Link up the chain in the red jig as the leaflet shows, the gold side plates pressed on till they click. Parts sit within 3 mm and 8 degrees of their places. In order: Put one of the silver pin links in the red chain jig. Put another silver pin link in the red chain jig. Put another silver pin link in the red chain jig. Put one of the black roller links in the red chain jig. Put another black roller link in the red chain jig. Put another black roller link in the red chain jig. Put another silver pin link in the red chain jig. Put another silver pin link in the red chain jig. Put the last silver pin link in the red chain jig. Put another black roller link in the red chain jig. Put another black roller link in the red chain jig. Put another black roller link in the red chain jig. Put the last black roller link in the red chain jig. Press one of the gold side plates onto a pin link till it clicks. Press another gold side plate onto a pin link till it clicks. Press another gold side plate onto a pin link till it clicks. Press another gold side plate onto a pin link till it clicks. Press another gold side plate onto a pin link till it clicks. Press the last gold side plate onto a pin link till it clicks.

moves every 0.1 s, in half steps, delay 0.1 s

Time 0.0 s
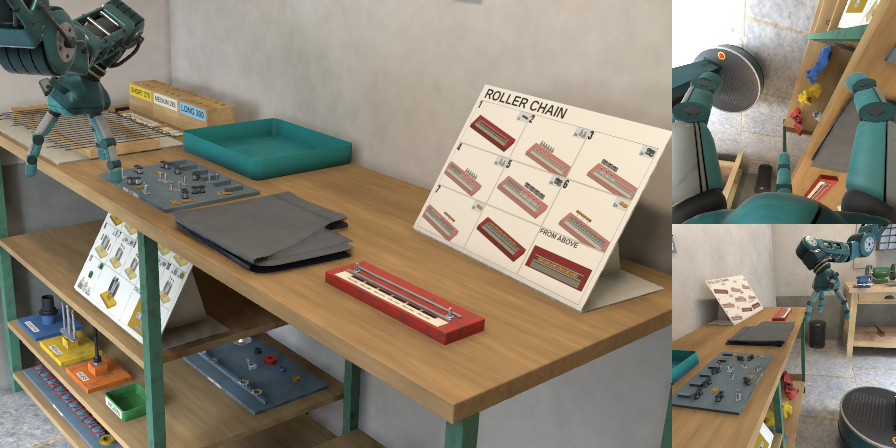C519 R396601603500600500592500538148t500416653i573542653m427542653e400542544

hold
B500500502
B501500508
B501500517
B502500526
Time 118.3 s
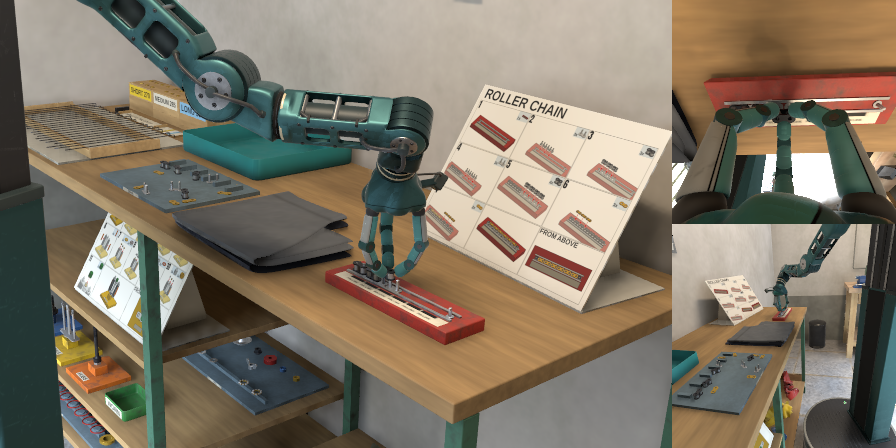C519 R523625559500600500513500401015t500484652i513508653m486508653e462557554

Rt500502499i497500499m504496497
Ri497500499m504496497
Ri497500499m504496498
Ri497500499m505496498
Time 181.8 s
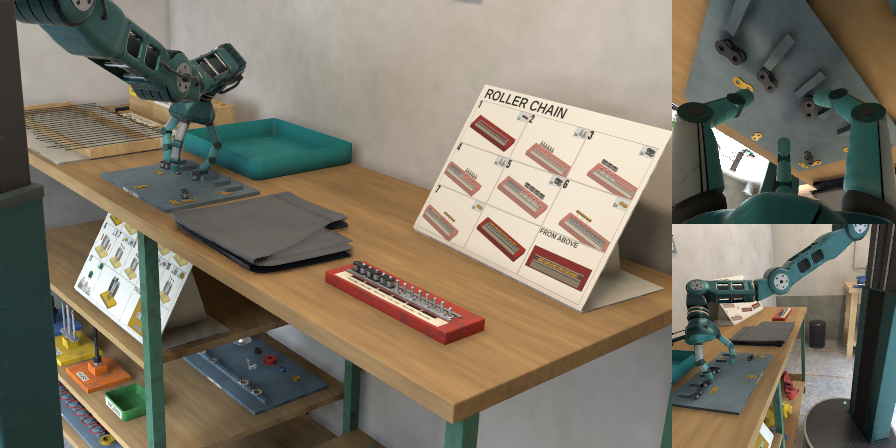C519 R418628705481598492578510438080t500452652i541524652m458524652e423568636

R496504493
R493500487
R490500485
R490500485
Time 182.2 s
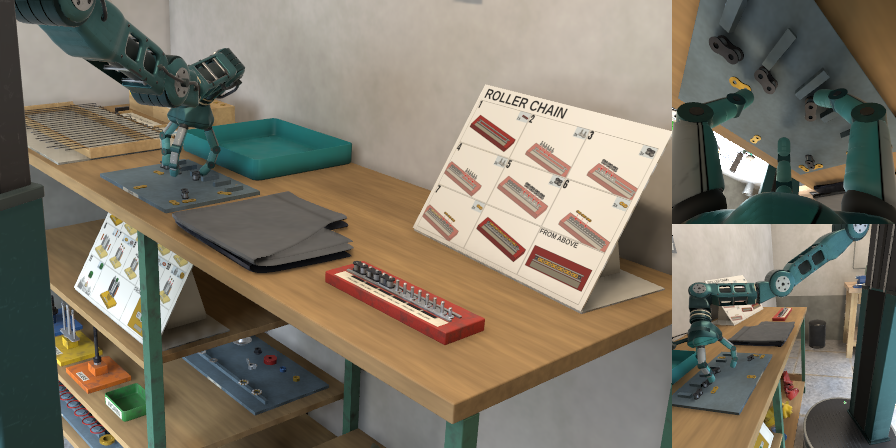C519 R418629704481598492578510438080t500452652i541524652m458524652e422571635

R493498487
R497490494
R500480500
R501472501
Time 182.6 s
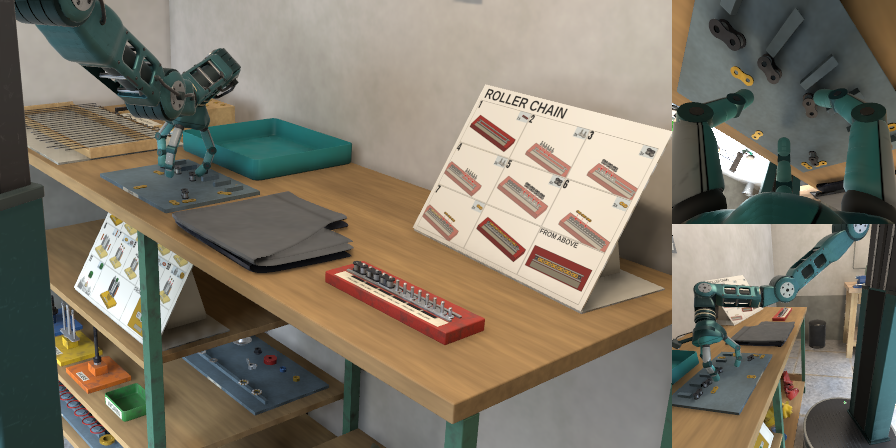C519 R416628701481598492578510438080t500452652i541524652m458524652e421576632

R501468501501498499500t500503500i498499500m502499500
R504478501506488494500t500508500i493496500m507496500
R507492498508478488500t500512500i490494500m510494500
R508500497508476488500t500512500i490494500m510494500
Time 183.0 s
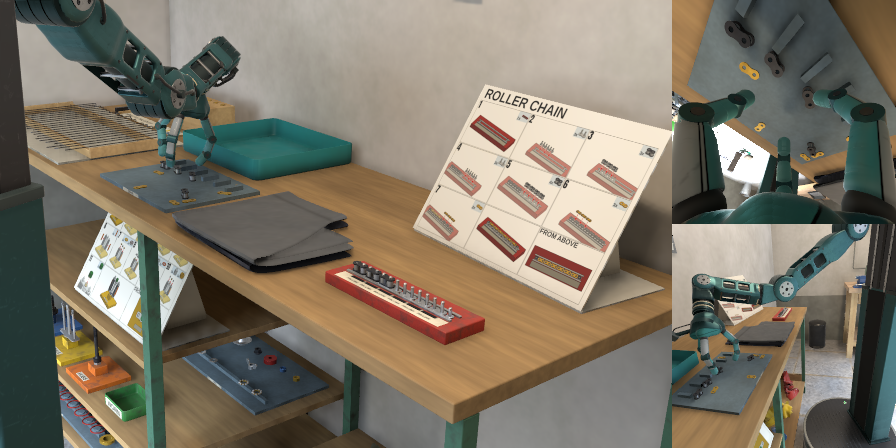C519 R417623702483598493580510441076t500454653i540523653m460523652e421575632

R507500498507480490500t500512500i489494500m510494500
R507500498505482491500t500512500i489494500m510494500
R508502500505482491500t500512500i489494500m510494500
R510502498503482491500t500505500i491495500m510494500
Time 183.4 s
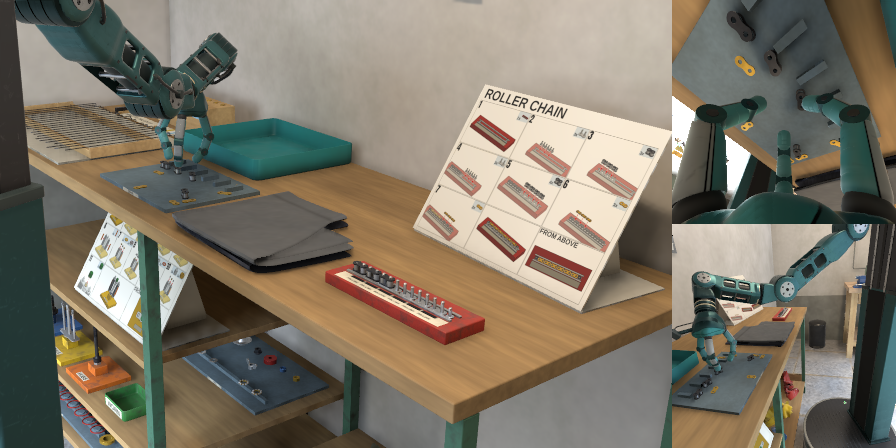C519 R418623701491600497589506454047t500470653i527516653m472516652e420575633

R510502498503482491500t500505500i495497500m504498500
R507500498505480491500t500503500i497498500m504498500
R507502498505480491500t500505499i495497498m504498499
R513502498503474494500t500511496i487493494m512493495
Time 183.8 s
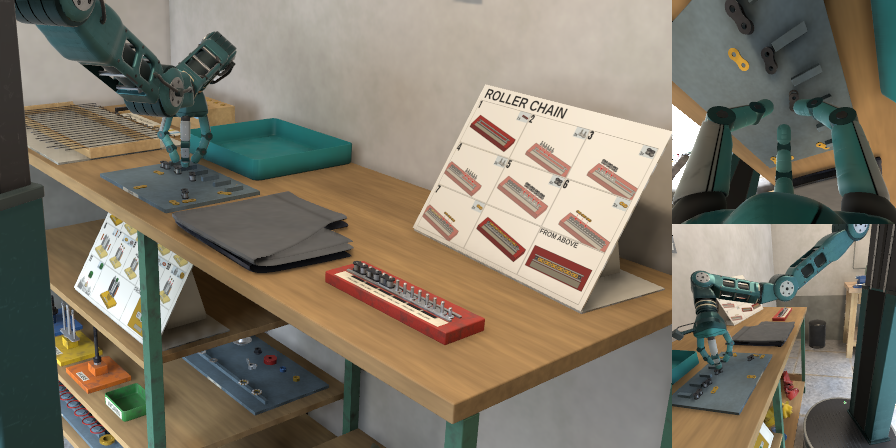C519 R420623701498600499594502467029t500478653i519511653m480512652e420575633

R517504500500466497500t500502499i497498499m502499499
R516504498499466501500t500498501i503502501m499501501
R513504498499470501500i507504503
R510502498500480500500
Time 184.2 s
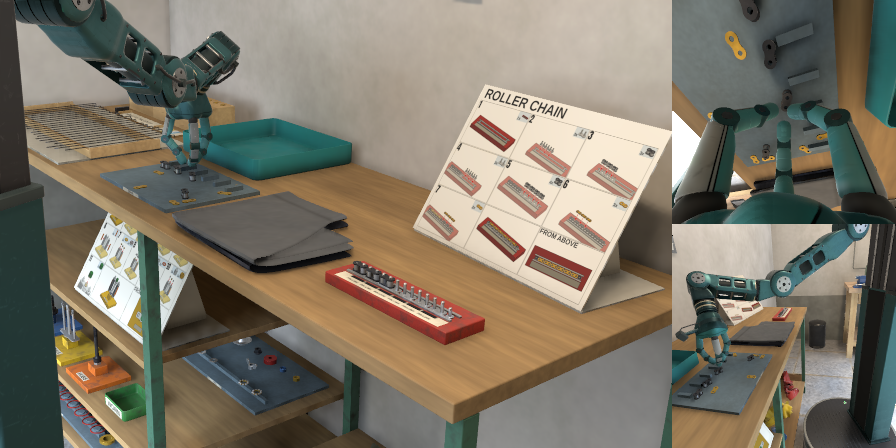C519 R423624701500600500599500488017t500482651i513508651m485509651e421570636

R506500497500488500500
R501500499
hold
hold
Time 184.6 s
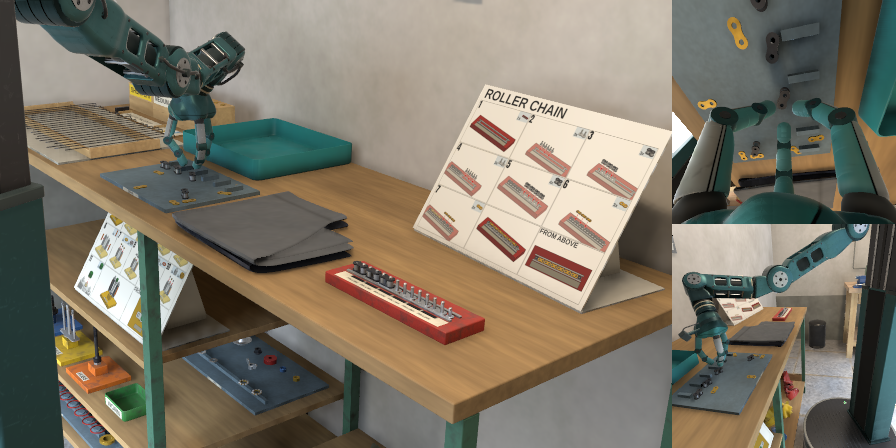C519 R425624700500600500600500499025t500480652i518510652m483510652e422567637

hold
hold
R500500500
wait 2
R500502506500502500500t500498500i501501500m498501500
R499508510
R499518507500502500500
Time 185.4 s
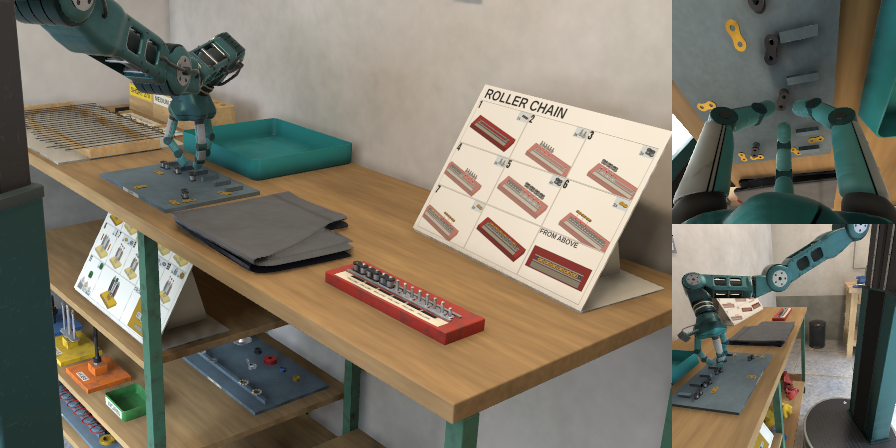C519 R425625701500600500600500498026t500479652i518511652m482510652e422566638

R500526503
R500528500
R500522500
R500514500
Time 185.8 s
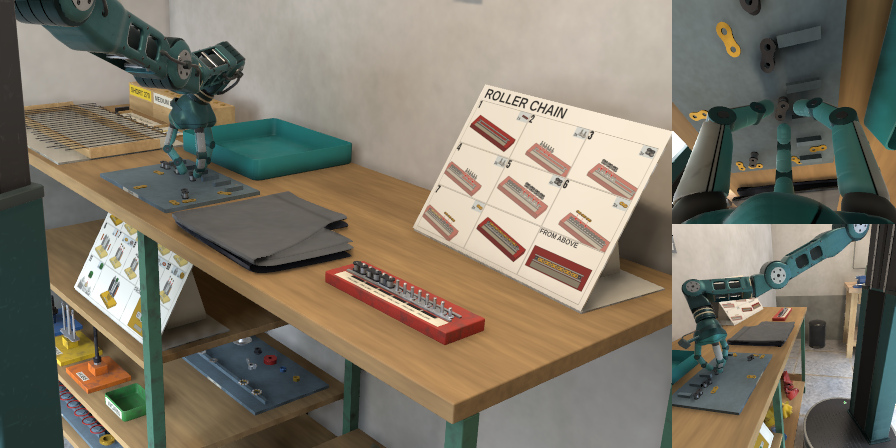C519 R425630702500600500600500497028t500478652i519511652m481511652e423563639

R500508500
hold
hold
Rt500503500i498499500m502499500
Rt500505500i496498500m504498500
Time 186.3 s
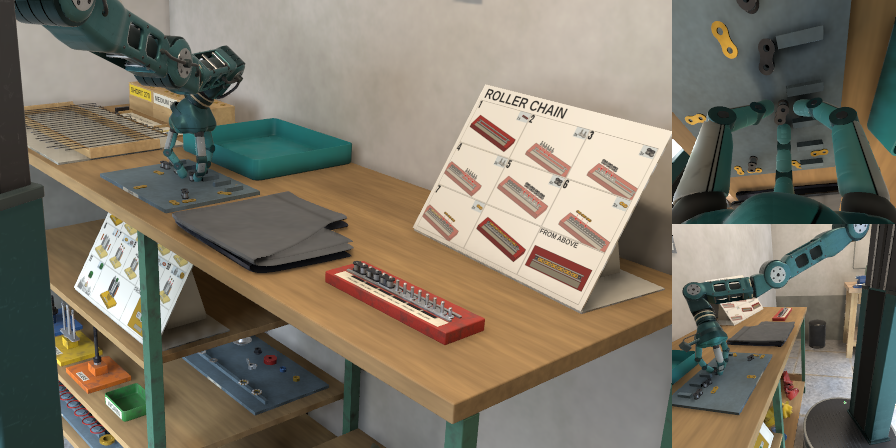C519 R424632702500600500600500497028t500478652i519511652m481511652e423563639

Rt500505500
Rt500505500i496498500m504498500
Rt500505500i496498500m504498500
Rt500505500i496498500m504498500
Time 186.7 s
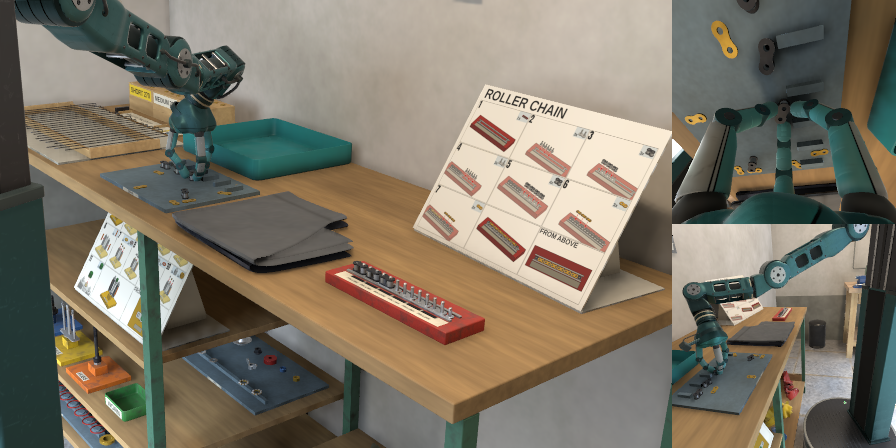C519 R424632702500600500600500497018t500483653i515509652m485509652e423563639

Rt500501500i499500500m501499500
Rt500503498i497498498m504498498
hold
Rm503498498
Rt500503499i497498499m502499499
